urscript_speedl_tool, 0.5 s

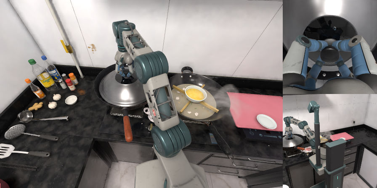R -92 499 612, 0 100 0, -63 0 78, 22, tips 0 -20 154, 20 0 154, 0 21 154, -20 0 155. Base. Head 2 49. Camera 757, 0 75 66, 100 0 0

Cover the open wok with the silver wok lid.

speedl(in_tool([0.000, -0.003, -0.050, 0.00, 0.00, 0.00]), a=5)
rq_move(244)
set_thumb([0.000, -0.008, 0.005])
set_index([0.010, 0.000, 0.007])
set_middle([0.000, 0.010, 0.008])
set_ring([-0.010, 0.000, 0.008])
set_base([0.000, 0.000, 0.000])
set_head([0.00, 0.00])
